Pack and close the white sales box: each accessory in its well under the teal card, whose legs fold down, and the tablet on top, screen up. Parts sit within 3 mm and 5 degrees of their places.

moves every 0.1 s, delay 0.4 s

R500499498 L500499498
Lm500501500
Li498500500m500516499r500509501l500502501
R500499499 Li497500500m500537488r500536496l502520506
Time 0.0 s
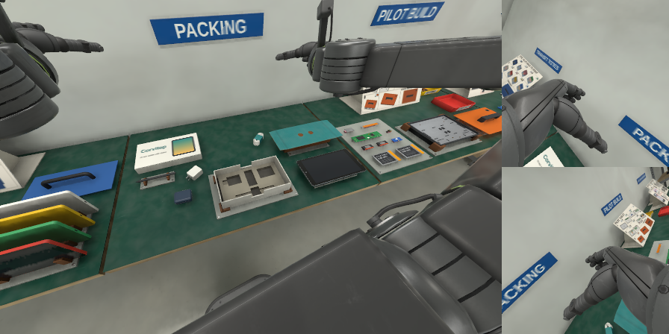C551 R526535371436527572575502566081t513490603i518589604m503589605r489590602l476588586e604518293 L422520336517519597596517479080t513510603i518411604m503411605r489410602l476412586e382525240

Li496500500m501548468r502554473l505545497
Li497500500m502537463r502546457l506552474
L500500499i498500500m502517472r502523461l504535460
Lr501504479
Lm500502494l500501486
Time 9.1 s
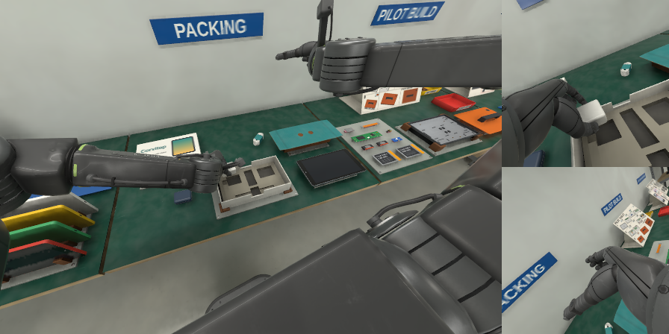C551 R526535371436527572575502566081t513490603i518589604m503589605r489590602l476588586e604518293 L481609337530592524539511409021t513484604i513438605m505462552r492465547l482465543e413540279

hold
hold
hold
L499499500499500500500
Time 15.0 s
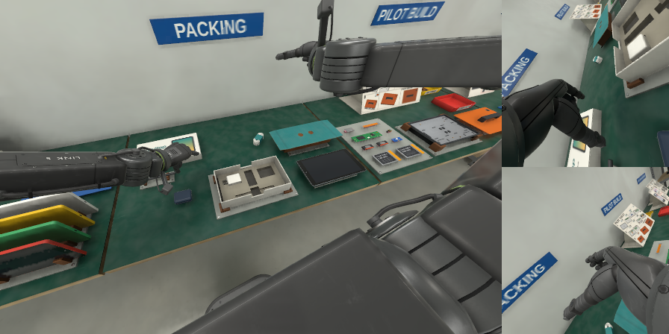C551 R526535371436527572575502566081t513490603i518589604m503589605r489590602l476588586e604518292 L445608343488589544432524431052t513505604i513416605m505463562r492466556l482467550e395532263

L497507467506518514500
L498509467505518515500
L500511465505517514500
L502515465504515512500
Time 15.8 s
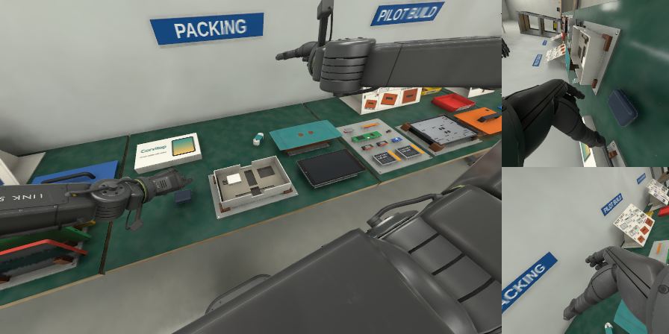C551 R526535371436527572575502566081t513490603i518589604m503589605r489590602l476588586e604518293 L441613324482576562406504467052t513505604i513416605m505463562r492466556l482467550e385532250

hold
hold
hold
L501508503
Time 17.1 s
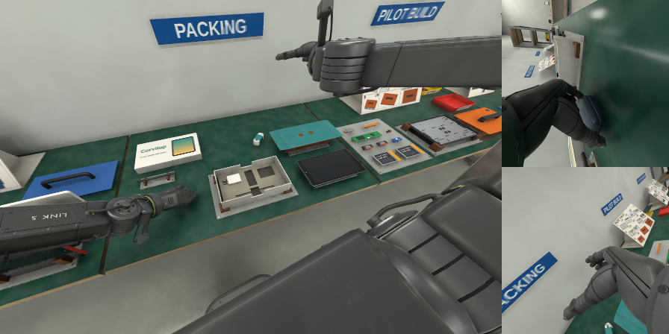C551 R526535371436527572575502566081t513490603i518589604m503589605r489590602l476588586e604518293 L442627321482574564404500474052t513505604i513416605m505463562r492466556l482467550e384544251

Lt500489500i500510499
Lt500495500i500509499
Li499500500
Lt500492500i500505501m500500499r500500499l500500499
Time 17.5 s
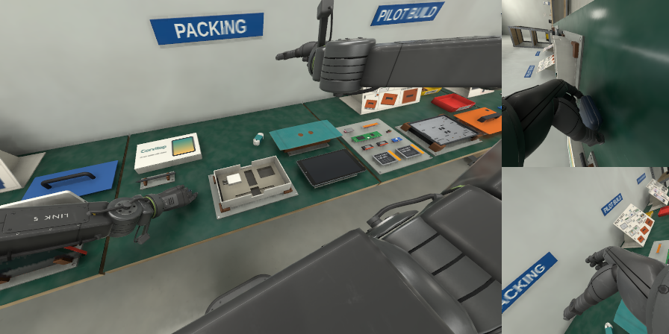C551 R526535371436527572575502566081t513490603i518589604m503589605r489590602l476588586e604518293 L442627321482574564404500474044t513499604i513421606m505463562r492466556l482467550e383545252

Lt500484499i500511500m500500497r500500497l500500498
Lt500482498i501517499
Lm500500497l501500498
Lt501483498i502518499m500500497r500500498l501499498
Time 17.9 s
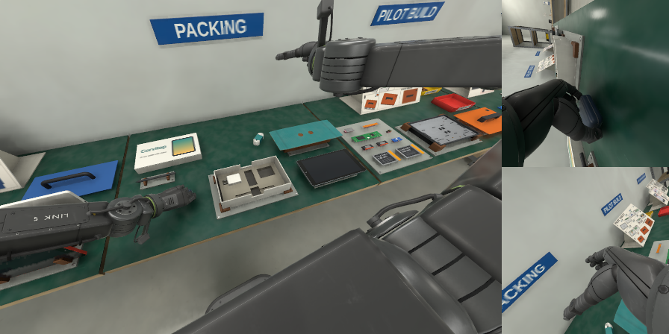C551 R526535371436527572575502566081t513490603i518589604m503589605r489590602l476588586e604518293 L442627321482574564404500474037t513494604i513426605m505463562r492466556l482467550e383545251

Lr500500498
L500498499m500500497r500500498l500500498
L500492499r500500498l500500498
L500484499e503483501
L500476499m500500498r500500498l500500498
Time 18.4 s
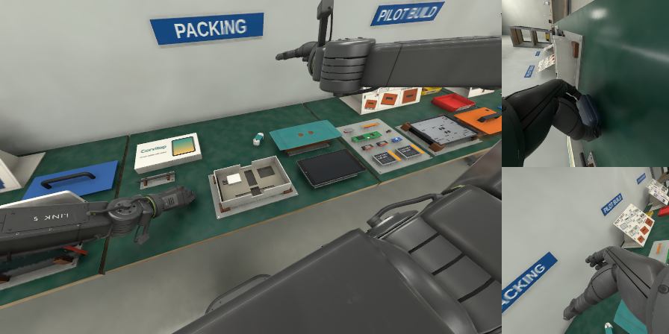C551 R526535371436527572575502566081t513490603i518589604m503589605r489590602l476588586e604518293 L442627321482574564404500474034t513491604i512426605m505463558r492466552l482467547e383545251

L500474499
L500480499
Lm500499498r500499499l500499499
hold
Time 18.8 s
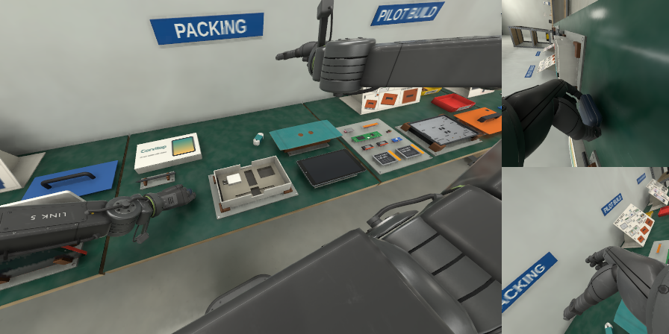C551 R526535371436527572575502566081t513490603i518589604m503589605r489590602l476588586e604518293 L442625321483574565404500474034t513491604i513426606m505463556r492467550l482466545e384543251

L500498499
hold
L500499499r500499499
L505495496
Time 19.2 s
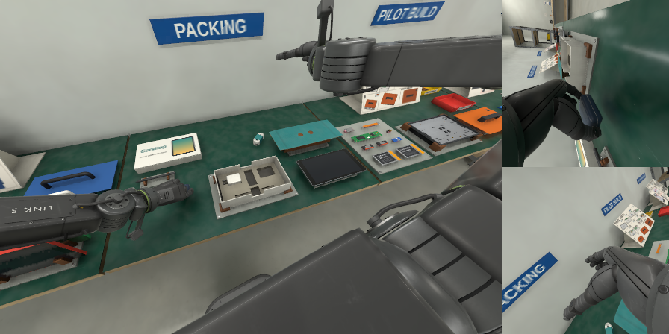C551 R526535371436527572575502566081t513490603i518589604m503589605r489590602l476588586e604518293 L442619321482574565404500474034t513491604i513426606m505463554r492466549l482466544e384536251

L515487492
L530481489
L545480488500499500500
L557483490e527487532
L563487493500499499500e534493539
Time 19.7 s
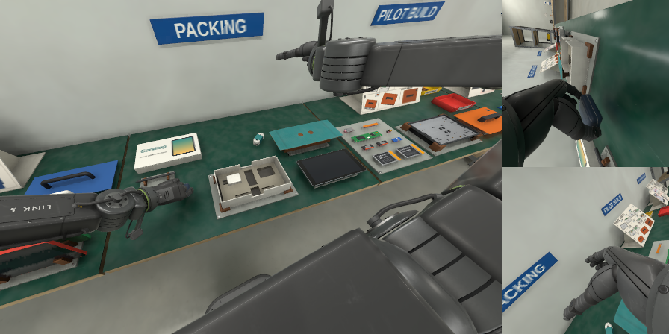C551 R526535371436527572575502566081t513490603i518589604m503589605r489590602l476588586e604518293 L442618321482574564404500474034t513491604i513426606m505462553r492465547l482465543e385536251

L565490499500499499500
L566493504500499499500
L566495509500499499500e549504542
L566496514500499499500e543516537
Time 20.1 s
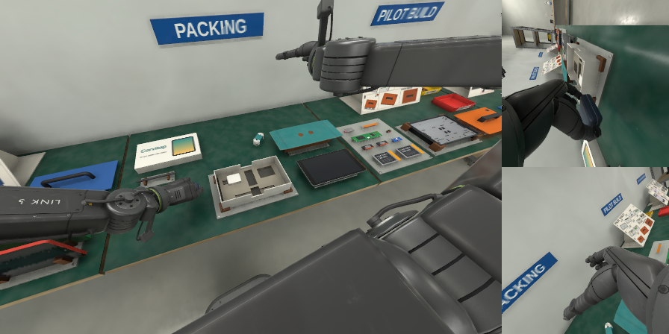C550 R526535371436527572575502566081t513490603i518589604m503589605r489590602l476588586e604518293 L454613318482574564404500473034t513491604i513426606m505462553r492465547l482465543e391530257

L564497519500499498500e540529533
L562498524e540533530
L559500529500499498500
L556502534e547525524
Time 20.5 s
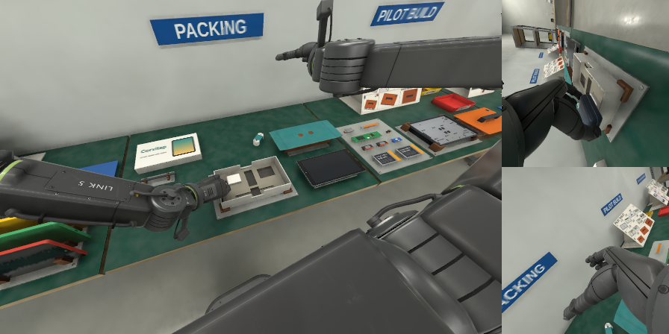C551 R526535371436527572575502566081t513490603i518589604m503589605r489590602l476588586e604518293 L475610319481575564404501471034t513491604i513426606m505462553r492465547l482465543e405529271

L550503538500499499500e540531519
L542505539e532536514
L531508537e525540510
L521511533e519540506
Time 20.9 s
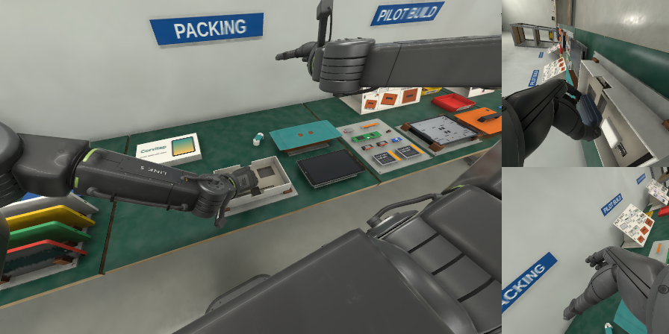C551 R526535371436527572575502566081t513490603i518589604m503589605r489590602l476588586e604518293 L496610326481576563405501470034t513491604i513426606m505462553r492465547l482465543e419537281

L512516525501500499500e513538503
L505520516e507540500
L501519508e502534498
Le500523498
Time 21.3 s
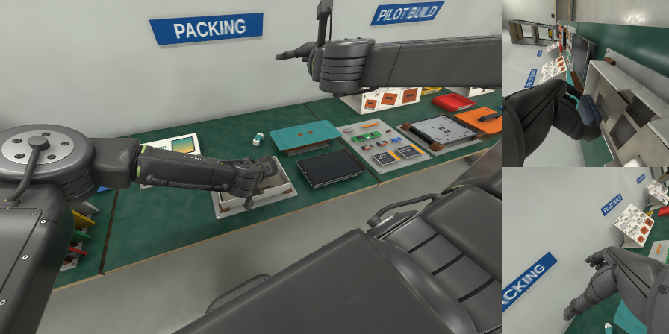C551 R526535371436527572575502566081t513490603i518589604m503589605r489590602l476588586e603518292 L510612338481576562405501469034t513491604i513426606m505462553r492465547l482465543e431547286

L498506500
hold
hold
hold
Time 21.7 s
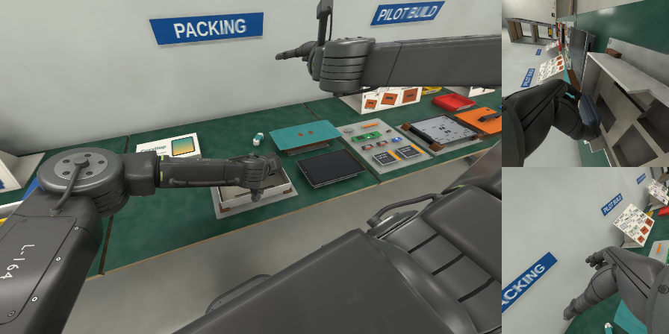C551 R526535371436527572575502566081t513490603i518589604m503589605r489590602l476588586e603518292 L514618345481576562405502469034t513491604i513426606m505462553r492465547l482465543e434558287

L499500499
L498500499e499505499
L498502499499500500500e498510498
L498503499e499512498
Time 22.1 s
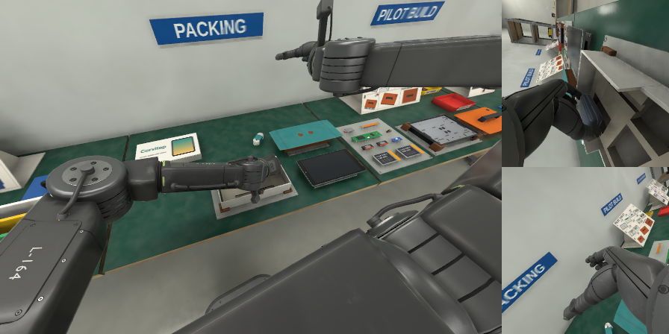C551 R526535371436527572575502566081t513490603i518589604m503589605r489590602l476588586e603518292 L514619345481576562405502469034t513491604i513426606m505462553r492465547l482465543e434561286

L499505498e500513498
L499504498e500513498
L500504498e499513497
L499503498e499513497
L500502499t502483498i500518499r499499499
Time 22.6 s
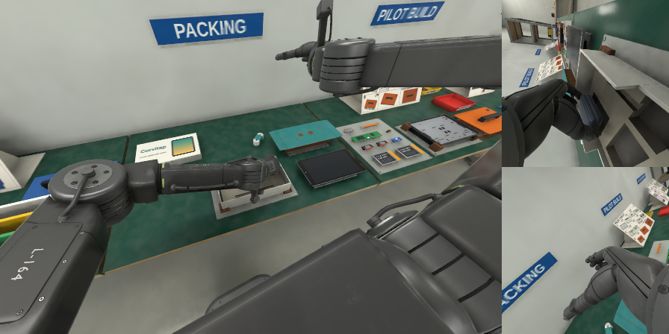C551 R526535371436527572575502566081t513490603i518589604m503589605r489590602l476588586e603518292 L514620346481576562405502469034t513491604i513426606m505462553r492465547l482465543e433564286

Lt502487499i500513500
Lt501496500i500504500r500499500
Lt500501500i501500500r501501500
L499500499t500501500i501499500
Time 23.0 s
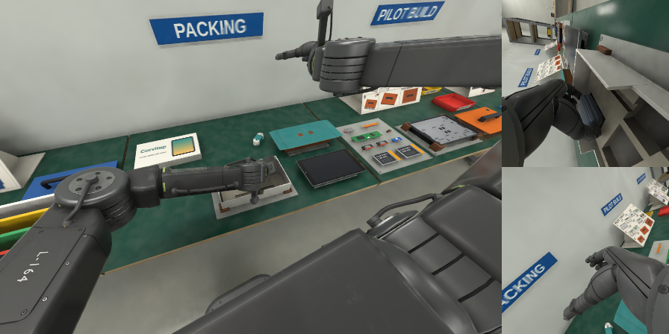C551 R526535371436527572575502566081t513490603i518589604m503589605r489590602l476588586e603518292 L514622345481577562405502469034t513491604i513426606m505462553r492465547l482465543e432567285

Lt500502500i500499500
Lt501503500i500498500
Lt501508500i500494500m500500501r500500501l500500501
Lt501511500i500493500m500501505r499501505l501502502
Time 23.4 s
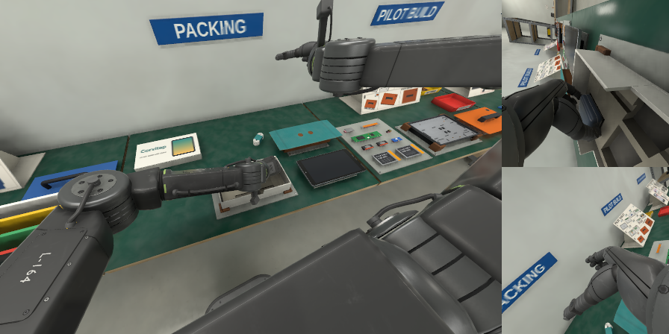C551 R526535371436527572575502566081t513490603i518589604m503589605r489590602l476588586e603518293 L514622346481577562405502469036t513492605i513425605m505462553r492464547l482465543e432569285

Lt501511500i499496500m500502506r499500504l500501504
Lt501508499i499501500m500501506r500501503l500501503
Lt501502500m500500505r500499503
Lt500498500l500500501
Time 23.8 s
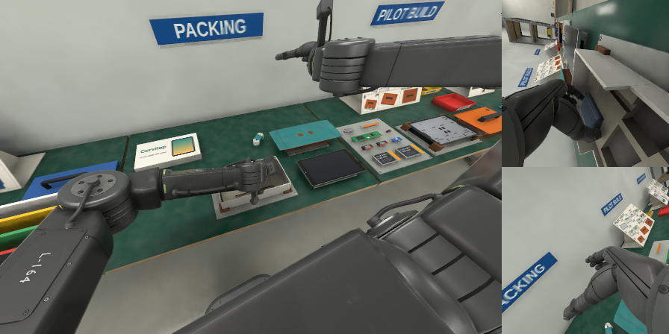C551 R526535371436527572575502566081t513490603i518589604m503589605r489590602l476588586e603518293 L513622345481577562405502469040t512495605i513422605m505462553r492465547l482465543e432569285

Lt500496500m500500503r500499503l500500501
Lr500500502l500500501
Lm500500501l500500501
Ll501500501
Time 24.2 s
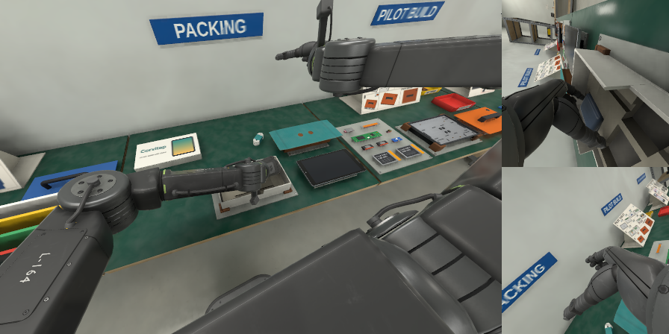C551 R526535371436527572575502566081t513490603i518589604m503589605r489590602l476588586e603518292 L513622345481577562405502469052t513506604i512419606m505464560r492466552l482467547e432569285

Lr500501501l501500502
L500497499
L500491499e500500500
L500487498e499500500
L499484498e499501500
L499487501t500494500i501504500e501503500
L500492508e504505500
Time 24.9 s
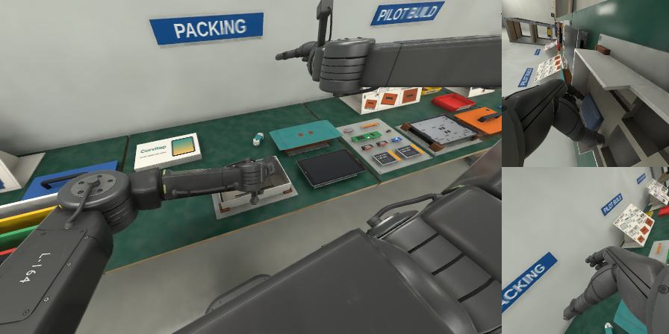C551 R526535371436527572575502566081t513490603i518589604m503589605r489590602l476588586e603518292 L513622345481577562405502469048t513502604i512420605m505464562r492466555l482467549e432569285

L500498510t500494500i500504500e505508499
L500502507t500494500i500504500e506511499
L500505503t500495500i500504500e504514497
L500507500t500495500i500504500e503515496
